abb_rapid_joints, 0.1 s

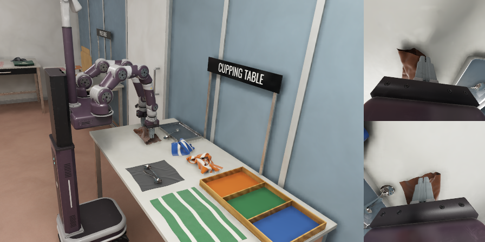R joints -12 44 34 86 1 15 -76, 432 -107 64, 0 0 -100, -100 4 0, 2. L joints -9 52 27 80 0 20 -83, 474 124 58, 0 0 -100, 100 -3 0, 2. Torso joints 805. Base. Camera -396 -1715 885, 52 77 -36, 84 -54 6
T_ROB_R: MoveAbsJ [-12.4,44.1,34.3,86.4,0.6,14.8,-76.2], vmax, fine, tool0;
T_ROB_R: g_MoveTo 1.8;
T_ROB_L: MoveAbsJ [-8.9,52.0,26.8,80.5,0.3,20.4,-83.3], vmax, fine, tool0;
T_ROB_L: g_MoveTo 1.9;
Set_torso [805.2];
Set_base [0.0,0.0,0.0];

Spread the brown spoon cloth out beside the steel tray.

T_ROB_R: MoveAbsJ [-12.2,39.1,32.6,88.6,-1.3,18.9,-74.1], vmax, fine, tool0;
T_ROB_R: g_MoveTo 0.5;
T_ROB_L: MoveAbsJ [-8.8,46.9,25.7,83.1,0.3,24.1,-84.0], vmax, fine, tool0;
T_ROB_L: g_MoveTo 0.0;
Set_base [-0.1,0.0,0.0];
